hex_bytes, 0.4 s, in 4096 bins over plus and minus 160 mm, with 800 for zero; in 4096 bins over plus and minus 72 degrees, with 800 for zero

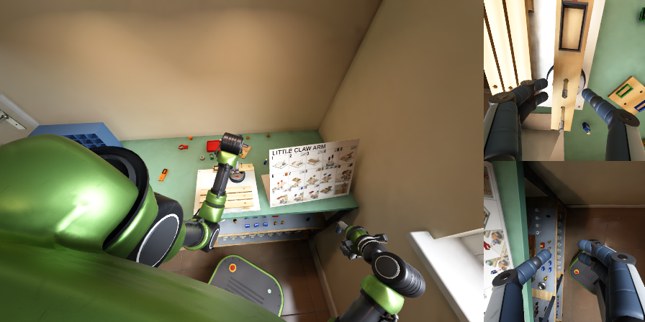R 385 673 139, 13 97 22, 21 19 -96, 41, tips 0 -30 145, 12 28 147, -12 29 147. L -38 668 480, 2 100 -5, -6 5 100, 51, tips 0 36 146, 12 -33 146, -12 -32 147. Base. Camera 1577, 0 79 61, 100 0 0

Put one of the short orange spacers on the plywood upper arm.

800800800800800800AB58008008008008008008008008008CD7C463F7BB7CD7A1B628007A280680085D7FE8008567FF800800800
